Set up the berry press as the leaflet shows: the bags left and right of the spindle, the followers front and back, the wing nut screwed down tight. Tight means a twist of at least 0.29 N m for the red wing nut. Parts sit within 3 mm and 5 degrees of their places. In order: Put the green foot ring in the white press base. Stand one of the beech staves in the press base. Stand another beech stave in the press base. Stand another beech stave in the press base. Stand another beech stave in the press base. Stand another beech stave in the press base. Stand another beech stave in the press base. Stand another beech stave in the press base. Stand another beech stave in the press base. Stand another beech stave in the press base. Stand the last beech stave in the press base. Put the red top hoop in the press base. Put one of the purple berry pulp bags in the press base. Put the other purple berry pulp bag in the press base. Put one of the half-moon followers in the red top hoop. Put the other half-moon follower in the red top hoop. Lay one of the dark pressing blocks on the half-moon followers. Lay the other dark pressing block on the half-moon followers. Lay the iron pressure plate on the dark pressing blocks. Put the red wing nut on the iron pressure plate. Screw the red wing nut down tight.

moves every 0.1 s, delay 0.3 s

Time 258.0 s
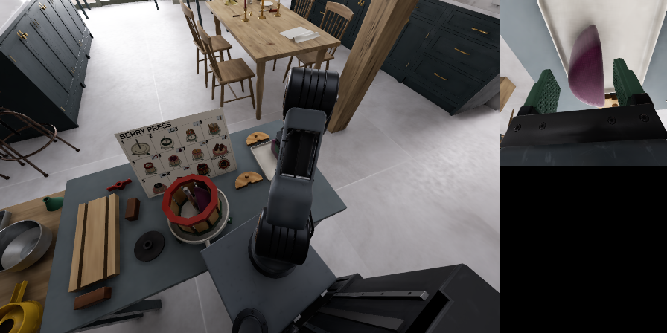C555 R543668389500600500408500461072e531557332

R500505500
R500505500
R500505500
R500503501
hold
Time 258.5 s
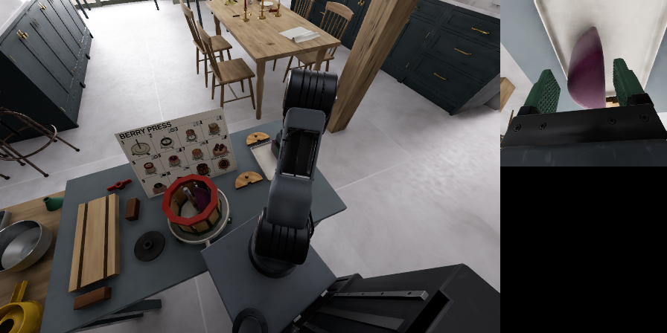C555 R543671389500600500408500461072e531558333

R500500500
R500500499500500500460
R500500500500500500460
R500500500500500500460
hold
R500500500500500500460
R500500500501500500460
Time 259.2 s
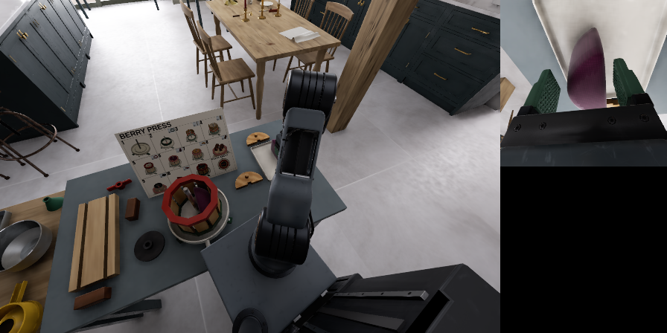C555 R543672389500600500408500461072e531559334

R500500500501500500490
R500500500500500500490
R500500501500500500490
hold
hold
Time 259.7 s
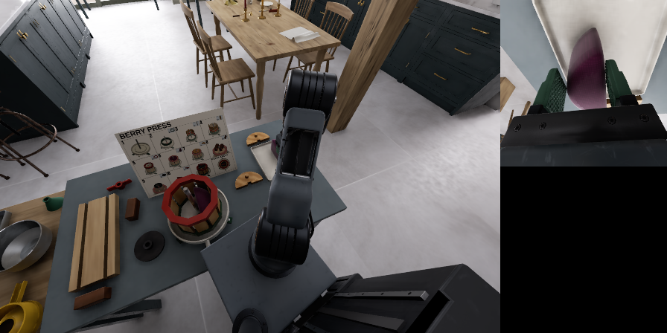C555 R543672389500600500408500461054e531559334

R500500500
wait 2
R500490500
R499478499
R496465498501497500500
R492457494500492500500
R481458488500483500500
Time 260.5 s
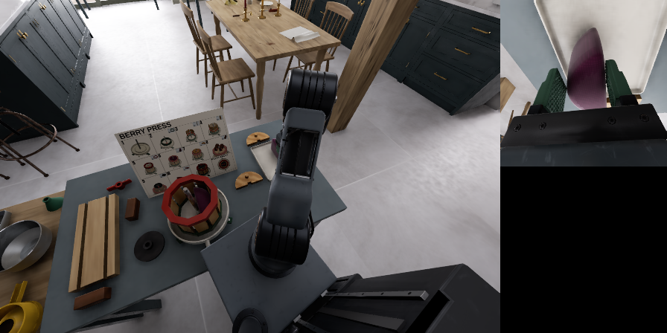C555 R543670389500600500408500461054e531558333

R469464480500474500500
R462470475500469500500
R461473474500467500500
R460474473500466500500
R460474473500466501500
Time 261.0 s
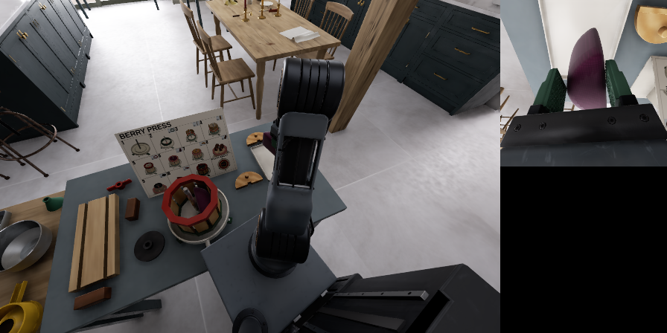C555 R532650382501600500424500435054e525547320

R459474474500466501500
R459474474500465500500
R460474474500465500500
R460473474500465501500
R460473474500466501500
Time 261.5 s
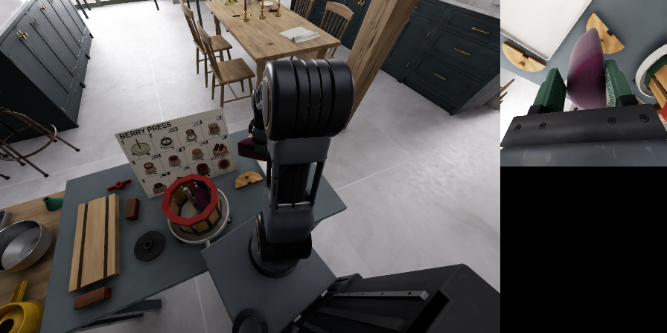C555 R510636368501600500479500402054e517538300

R460474473499466501500
R459474473499465501500
R459474474500466501500
R459474474500466501500
R459475474499466500500
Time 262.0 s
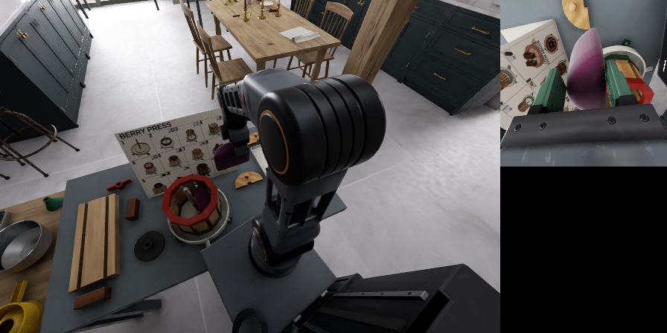C555 R488622353501600500544500410054e517535284

R459476473499465500500
R459478473499465501500
R459481473499465501500
R459485473500466501500
R458487473500466501500
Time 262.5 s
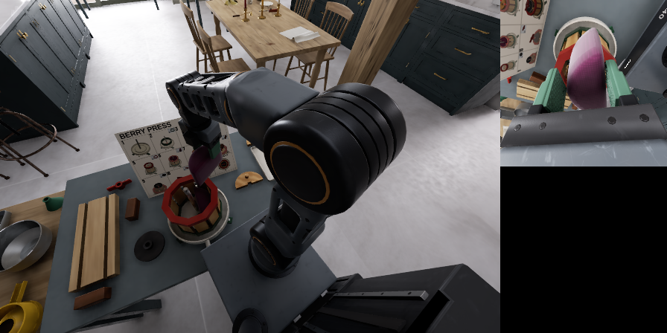C555 R466609338501600500590499456054e520535278

R459489473499465501500
R461500476499468500500
R466515479499472500500
R478531487499482500500
R491541494
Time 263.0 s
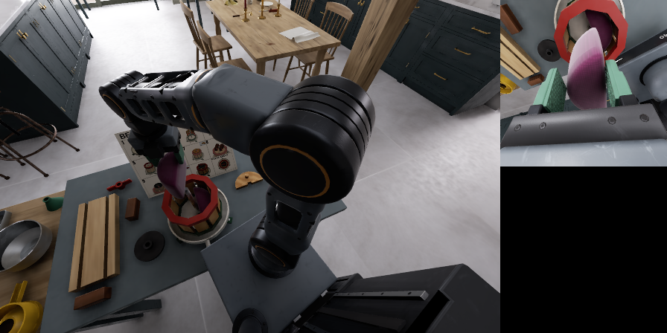C555 R444602324500600501598500519054e516535281

R499536499499498501500
R500527500
R500517500
R500510500
hold
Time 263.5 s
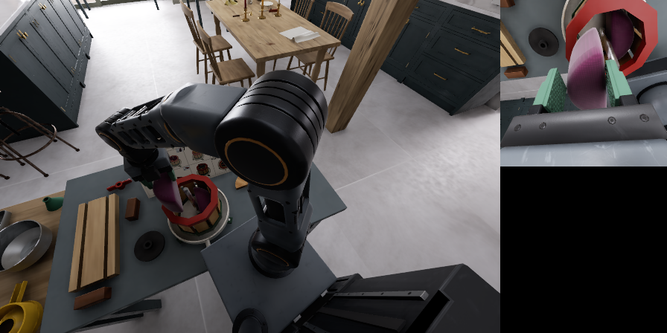C555 R436620319499600500592500540054e507536284

hold
hold
R503500501
R505502503500501499500
R507504503
R506507503
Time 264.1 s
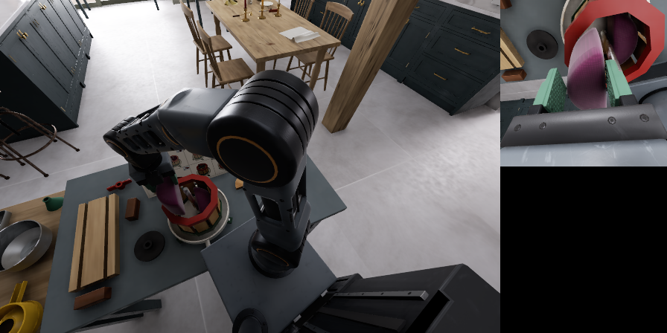C555 R436624319499600500592500540054e505536286

R504511502
R502515501
R501517500499500499500
R501517499
R501517499498500500500
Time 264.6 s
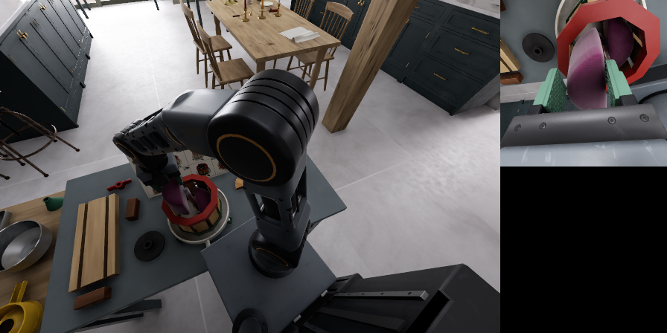C555 R439628321500600500592500540054e504537286

R501516499
R500513499499500499500
R500511499
R500508499
R501506500
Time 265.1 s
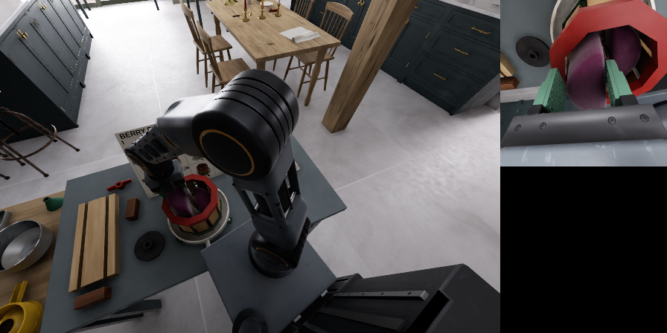C555 R439638320500600499592500539054e500538289

R501504500
R500502500
R500500500
hold
hold
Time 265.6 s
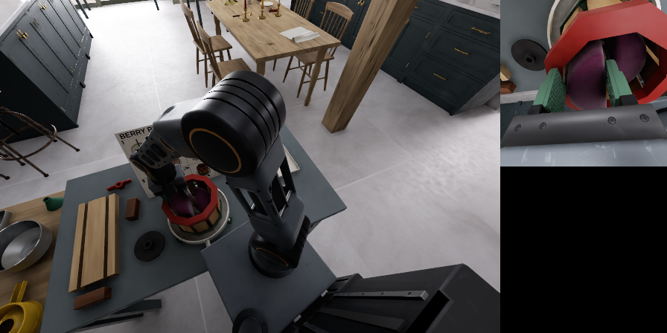C555 R439643320501600498592499540054e497539290

R500500500500500500514
R500500500500500500509
hold
R500498500499500500500
hold
hold
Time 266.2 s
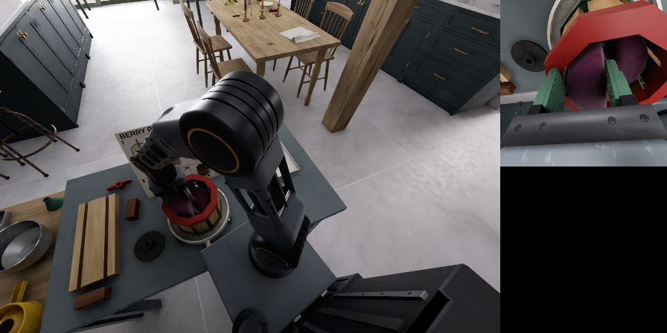C555 R439644320501600499592500540054e496539291

hold
hold
R501491500
R501480500
R500469500
R500461500500501500471
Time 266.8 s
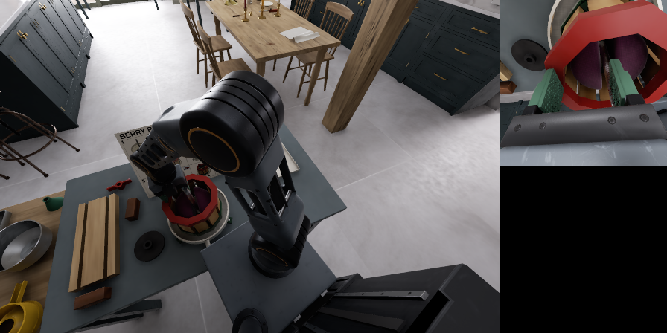C555 R439643320501600498592500540063e496539291

R503454502500504500500
R507456505500509500500
R513477510500519499500
R518499515500529499500
R521512517500533500500
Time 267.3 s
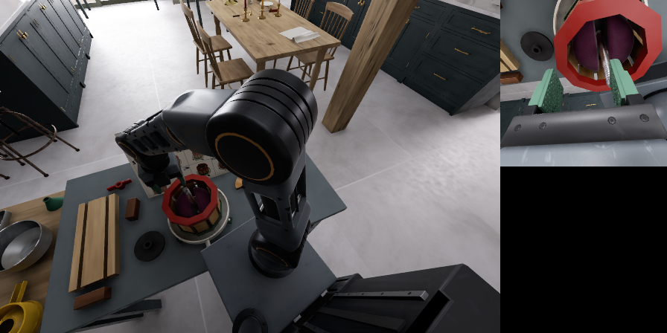C555 R440625320501600498593500537063e506536286

R522516517500533500500
R522516517501533500500
R522516517501533500500
R523516517500533499500
R522516517500533499500
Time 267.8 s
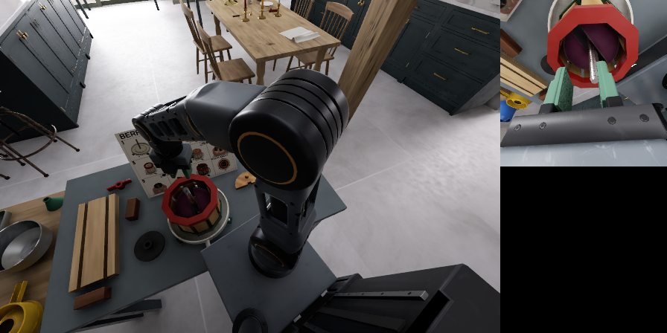C555 R449623328500600498599500487034e511536285

R522517517501532500500
R523517517501532500500
R522516517501532499500
R521517517500533499500
R521520517500533500500
